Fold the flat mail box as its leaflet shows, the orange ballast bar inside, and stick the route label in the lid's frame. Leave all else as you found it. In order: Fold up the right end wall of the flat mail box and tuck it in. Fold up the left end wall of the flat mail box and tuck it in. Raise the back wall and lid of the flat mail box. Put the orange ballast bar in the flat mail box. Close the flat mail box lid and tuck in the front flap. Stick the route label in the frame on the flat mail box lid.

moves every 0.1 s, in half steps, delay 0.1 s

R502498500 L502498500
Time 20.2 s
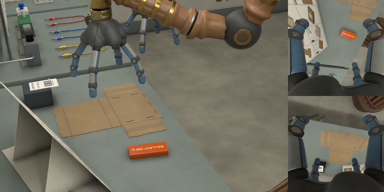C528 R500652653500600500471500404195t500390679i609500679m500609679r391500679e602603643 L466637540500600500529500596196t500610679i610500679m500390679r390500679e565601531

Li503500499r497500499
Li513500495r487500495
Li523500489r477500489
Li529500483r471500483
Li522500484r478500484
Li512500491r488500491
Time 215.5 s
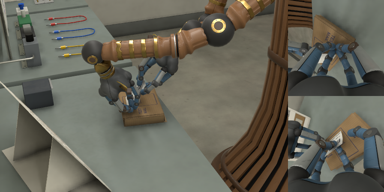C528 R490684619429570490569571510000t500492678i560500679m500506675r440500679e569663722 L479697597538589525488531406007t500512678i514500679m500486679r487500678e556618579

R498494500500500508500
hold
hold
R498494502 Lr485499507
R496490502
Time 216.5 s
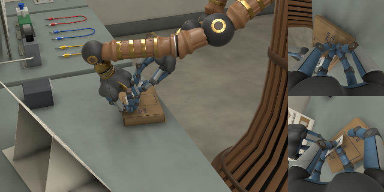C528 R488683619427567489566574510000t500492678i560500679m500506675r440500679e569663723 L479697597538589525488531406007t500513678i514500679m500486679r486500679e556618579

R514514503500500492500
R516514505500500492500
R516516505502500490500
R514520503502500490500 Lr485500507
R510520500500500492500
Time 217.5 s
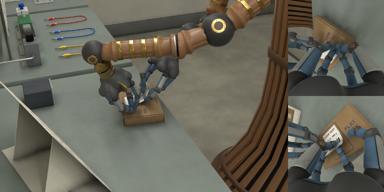C528 R494693620438578490577563512000t500492678i560500679m500506675r440500679e571663722 L479697597538589525488531406007t500513678i514500679m500486679r486500679e556618579

R502514500500500490500
R502512500500500492500
R500510502500500496500 Lr484500507
hold
R500502502500500498500
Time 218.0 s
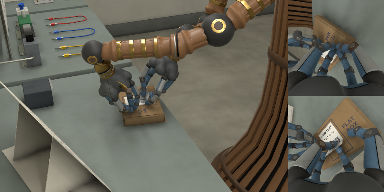C528 R494697620443582491581558512000t500493678i560500679m500506675r440500679e570663721 L479697597538589525488531406007t500513678i514500679m500486679r486500679e556618579

hold
hold
Rt500493500m500499501
R502498500m500497500
Rt500492500m500496500 Lt500516507
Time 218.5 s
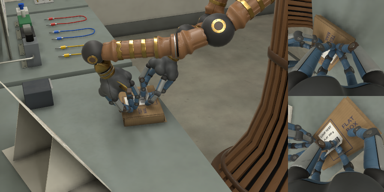C528 R494697620443582491581557512000t500489677i560500679m500505675r440500679e570663721 L479697597538589525488531406007t500513678i514500679m500486679r486500679e556618579

Rt500491500m500498500 Lr484500508
Rt500491500m500502502
Rt500491500m500507504
Rt500491501m499510505
Rt500494501m499510504 Lr483500507
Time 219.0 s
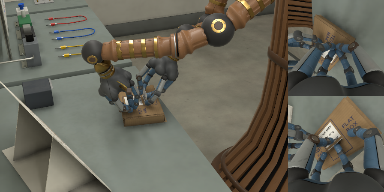C528 R494697620443582491581557512010t500475677i560500679m500505677r440500679e570663721 L479696597538589525488531406008t500513678i514500679m500486679r487500679e556618579

hold
Rm499508503 Lr482500507
hold
Rm499504502 Lt500515506
Rm499501501 Lr482501506
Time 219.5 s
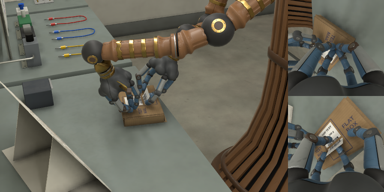C528 R494697620443582491581557512020t500471678i560500679m500510678r440500679e570663721 L479696597538589525487531406008t500513678i514500679m500486679r487500679e556617579

R502500502m499497500
R508500502m500494499 Lt500514507
R512500502 Lr482501507
R512498502m501493497
R508498502m501496497
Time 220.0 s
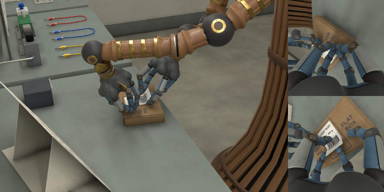C528 R496697620443582491581557512015t500471678i560500679m500505677r440500679e571663721 L479697597538589525487531406007t500513678i514500679m500486679r486499679e556618579

Rm502502499 Lr483502507
Rm502506501
hold
Rm502508503 Lr484503507
Rm502506503
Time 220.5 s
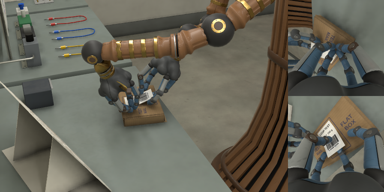C528 R496697620443582491581557512018t500471678i560500679m500508677r440500679e572663722 L479697597538589525487531406007t500512678i514500679m500486679r485499679e556618579

Rm502504502
Rm502499501
R506500502m502495499 Lt500515506r484503507
R510500502m501494499
R512500502m501492497 Lr484504507
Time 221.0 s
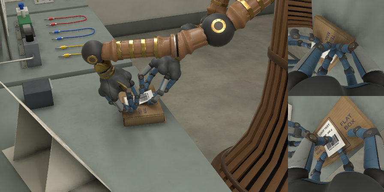C528 R497697621443582491581557512018t500471678i560500679m500509679r440500679e572664722 L479696597538589525487531406008t500513678i514500679m500486679r486499679e556618579

R514498503m500494496
R496498500m499499498 L502498500r485504507
Rm499503500 Lt500514506
Rm499505502 Lt500509504
Lt500506503r490502504
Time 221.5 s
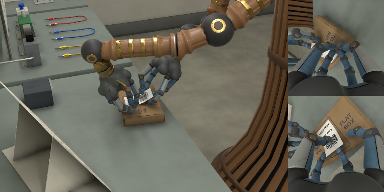C528 R497697621444582491581557512014t500471678i560500679m500504676r440500679e573664722 L479695597538589525488531406014t500519681i514500679m500486679r481501681e556617579

Rm500502501 L504508502t500505503r491502504
R502500502 Lt500504502r492502503
R504500502 Lt500503502r493502503
R514502505 Lt500502501r494502502
R522502507 Lt500502501r495502502
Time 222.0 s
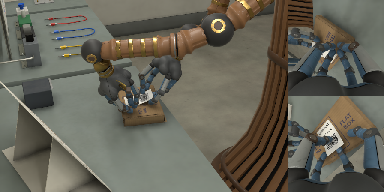C528 R498697621444582491581557512017t500471678i560500679m500507677r440500679e573664722 L479695596538589525488531406013t500518681i514500679m500486679r482500682e556617578

R526500507502500502500 Lt500501501r496503502
R526500507 Lt500501500r497503501
R526500505500500500500 Lt500499500r498503501
R526498503 Lr499503501
R524492505 Lt500499500r499503501
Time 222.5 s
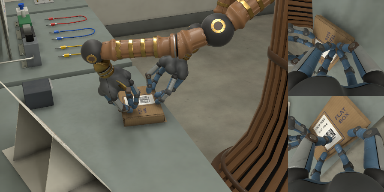C528 R505697622443582491581557512017t500471678i560500679m500507677r440500679e582666722 L479696596538589525488531406011t500516680i514500679m500486679r483500681e556617579

R520484503 Lr499503500
R514472501502500498500 Lr499503500
R504464498502500496500 Lt500500499r499503500
R492464496500500494500 Lr500503500
R488472498
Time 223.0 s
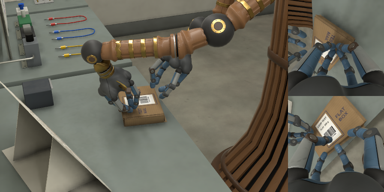C528 R508691622444583491582556513017t500471678i560500679m500507677r440500679e580666721 L479696597538589525488531406009t500514679i514500679m500486679r484500680e556618579

R494486498 Lr500502500
R500496500
hold
Lt500500501
hold
Lr499501501
Lr499500500
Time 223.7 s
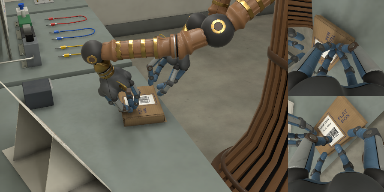C528 R506688621446584491583555513017t500471678i560500679m500507677r440500679e574664720 L479696596538589525488531406008t500513679i514500679m500486679r486501679e556618579

R502498502
Lt500502500
hold
Lr500500501
Rt500492501i492500500m500506501r508500500 Lt500502501
Ri495500502r505500502
Rt500494500i495500502m500506501r505500502
Ri495500502m500506501r505500502 Lr499499500
Ri495500502m500506501r505500502
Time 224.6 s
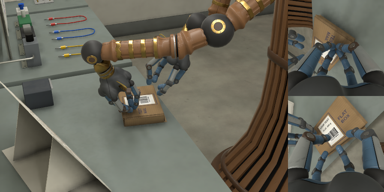C528 R506687621446584491583555513030t500463679i554500681m500513678r445500681e574664720 L479696597538589525488531406008t500514678i514500679m500486679r487501679e556618579

Ri495500501m500506500r505500501
Ri495500501m500506500r505500501
Ri494500501m500506500r506500501 Lt500502502
Ri494500501m500506500r506500501
Ri494500501m500506500r506500501
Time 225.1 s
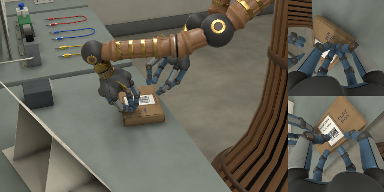C528 R506687621446584491583555513039t500463679i547500683m500522678r453500683e574664720 L479696597538589525488531406008t500513679i514500679m500486679r486500679e556618579

Ri494500501m500506500r506500501
Ri493500500m500506500r507500500 Lt500503501
Ri491500499m500507500r508500499
Ri490500498m500507501r509500498 L504498502r501500500
R494498500502500494500i490500498m500507501r509500498 L506480492500500502500
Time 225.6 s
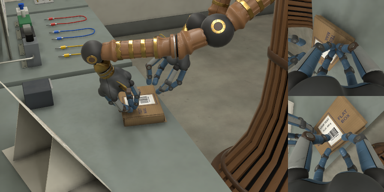C528 R506688621446584491583555513047t500463679i537500683m500530678r462500683e574664720 L479696597538589525488531406008t500513679i514500679m500486679r486500679e556618579

R482496497503500484500i490500498m500505501r509500498 L509456478500498502500
R472494495503500478500i490500497r509500498 L516448453500492506500t500499500
R468494495503500474500i492500497r509500498 L527452429500486512500
R464492493505498470500r507500498 L535454413501480516500
R462492493505498468500i497500499 L541454412501476518500t500499499
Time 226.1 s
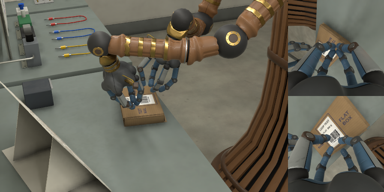C528 R501687620459591494590541514054t500463679i522500680m500537679r476500680e561659717 L482687587531592526491530405009t500515680i514500679m500486679r487500679e565624568

R462496495503500468500 L549450420499474520500
R462500495503500468500 L559442430499474520500e588540449
R462506497505500468500 L558440444499476518500e582528449
R462514495503500470500 L552446454501480516500e568518461
R472526497501500476500 L539460465502484512500e551508470
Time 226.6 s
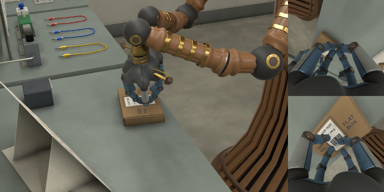C528 R491688618488599499598512516055t500463679i520500679m500537679r480500679e542648710 L494672565505595529508529405008t500514679i514500679m500486679r487500679e590636554

R486536501500500488500 L529470473500488508500e537498469
R496536504500500496500 L519482487500494504500e521494477
R502524504 L510490496
R502514502
R500512502
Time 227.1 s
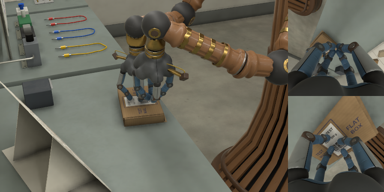C528 R488697617500600500599500516055t500463679i520500679m500537679r480500679e538644706 L501665559495595529515530406008t500514679i514500679m500486679r487500679e600638548

R500508502
R502508504
hold
Rr500499501
Ri501500501m499501501
hold
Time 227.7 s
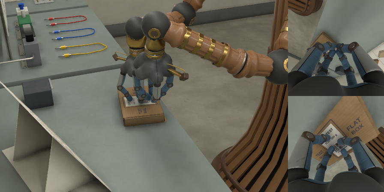C528 R488697617500600500599500516055t500463679i520500679m500537679r481500679e539644707 L501665559495595530515530406008t500514679i514500679m500486679r487500679e600638548

Rt500501501r499499502
hold
R502510504
R502510504t500499500r498499500 L498498504
Rt500498499i500499500m500500499r496499500
Rt500498498i500499499r494499500 L500498504
Rt500498498
Rm501501500
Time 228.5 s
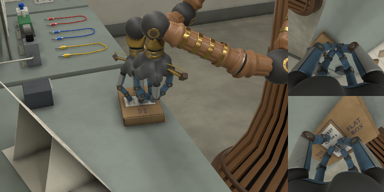C528 R488698617500600500599500516055t500462678i519500678m499537678r479500678e539644707 L500665559495595530515530406008t500514679i514500679m500486679r487500679e600638548

Rt500500501i502500502m502502502r498499503
R500510502500500496500
R500512502500500494500
R502516502500500494500t500502502i501500501m500500501r501499501
Ri501499501m499499500
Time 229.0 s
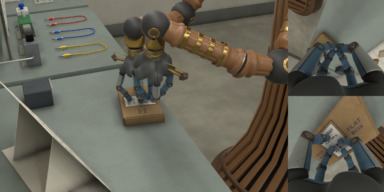C528 R487697617502600500599498516056t500463678i519501679m501538679r480501679e538644706 L500665559495595530515530406008t500514679i514500679m500486679r487500679e600638548

Rt500502503i502498502r500497502
R508518504502500496500t500499503i502497502r499497501
Rt500497503i503496502r497497501
Rt500494502i503497501r496498500
R508518504
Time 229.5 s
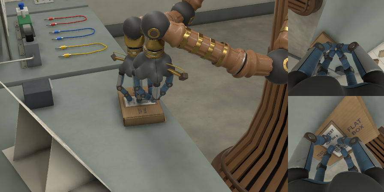C528 R487697617502600500599498516052t500466679i520499680m500537679r480498680e538643706 L500665559495595530515530406008t500514679i514500679m500486679r487500679e600638548

R508510504500500496500t500494499i500503499r500503499
R508498504500500498500t500493498i501505498r502504499
R506474504t500493498i501507498
R504446510500500502500t500498500i501503500
R509426528500504506500t500503501i500498501r500499500
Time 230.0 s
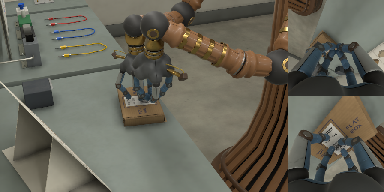C528 R487693617501600500599499516060t500458677i520504677m500537679r480501679e538644706 L500665559495595530515530406008t500514679i514500679m500486679r487500679e600638548

R502504502500500500500
Rt500503501i499497501
Rt500502501
R500496502
hold
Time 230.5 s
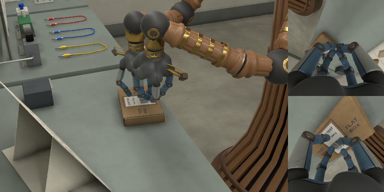C528 R487692618501600500599499516055t500462679i520500679m500537679r480500679e538643707 L500665559495595530515530406008t500514679i514500679m500486679r487500679e600638548

R504496506
R507476528498506502500
R512450554496512506500
R514442563496512508500
R514448557498512508500
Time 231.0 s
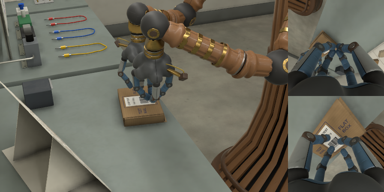C528 R488687623498600498599502511055t500463679i520500679m500537679r480500679e540646711 L500665559495595530515530406008t500514679i514500679m500486679r487500679e600638548

R510454550500512506500e492500540
R510462556500512506500e473486565
R511468568500514506500e475484581
R515470577498516506500e481484585
R517468583498518508500e484482591
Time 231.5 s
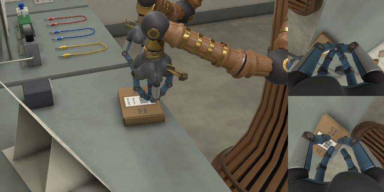C528 R492674641489599496599511497055t500463679i520500679m500537679r480500679e541648727 L500665559495595530515530406008t500514679i514500679m500486679r487500679e600638548

R519466589498520508500e490480596
R519464591496520508500e494476596
R517464589496520506500e492468596
R515470579498518506500e487460588
R512476562500514504500e485456573
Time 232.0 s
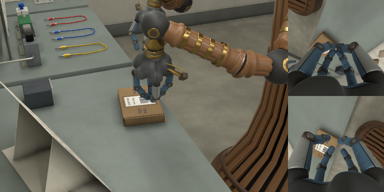C528 R496664664479597494596520478055t500463679i520500679m500537679r480500679e540643754 L500665559495595530515530406008t500514679i514500679m500486679r487500679e600638548

R508482546500510502500e484458557
R507488532500506502500e484466541
R505494516e489482520
hold
hold
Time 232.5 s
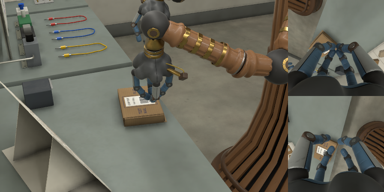C528 R498661673475597495593523472055t500463679i520500679m500537679r480500679e538634769 L500665559495595530515530406008t500514679i514500679m500486679r487500679e600638548

hold
R502490502t500502500i515500500m500498500r484500501e488488500 L502490502t500505500i505500500m500496500r495500500
R502482502t500496500i521500500m500504500r479500501e478476505 L502482502t500510500i510500500m500490500r489500500e495484484
R502480502t500490500i524500500m500509500r476500500e474472505 L502476500t500515500i515500500m500485500r485500500e497478476
R502478500t500485500i521500500m500515500r479500500e474472505 L502476498t500517500i518500500m500483500r482500500e495478478
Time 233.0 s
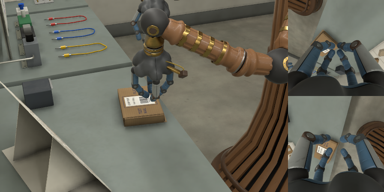C528 R498659674475597495593522472058t500461679i534500679m500538679r465500679e536632770 L500663559495595529515530406021t500521679i520500679m500480678r480500678e600637546

R502480500t500486500i517500500m500514500r483500500e476472503 L502480502t500517500i519500500m500482500r482500500e495480482
R502484500r490500500e480474505 L502482502t500517500i519500500m500481500r481500500e497482484
R504490500e486484501 Lt500517500i518500500m500481500r481500500e496488490
L502496500t500514500i516500500m500484500r484500500
Li510500500
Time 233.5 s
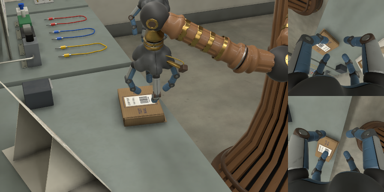C528 R498655673475597495593522472089t500445679i555500679m500554679r446500679e530625772 L500659559495595529515530406077t500549679i547500679m500453678r453500678e600633542

hold
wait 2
L502498500
L504498498
hold
R502498502
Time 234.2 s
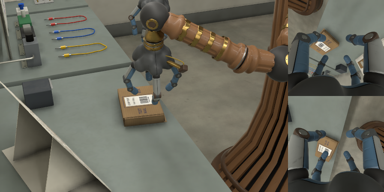C528 R498655673476597495593522472090t500445679i555500679m500554679r446500679e530625772 L500659559495595530515530406089t500554679i555500679m500445678r445500678e600633541

hold
hold
hold
hold
hold
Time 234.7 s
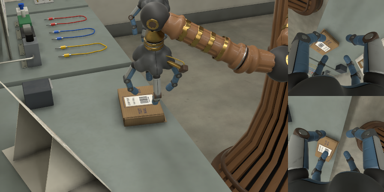C528 R498655674476597495593522472090t500445679i555500679m500554679r446500679e530625772 L500659559495595530515530406089t500554679i555500679m500445678r445500678e600633541

hold
hold
hold
hold
hold
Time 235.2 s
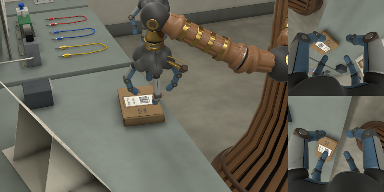C528 R498655674476597495593522472090t500445679i555500679m500554679r446500679e530625772 L500659559495595530515530406089t500554679i555500679m500445678r445500678e600633541

done
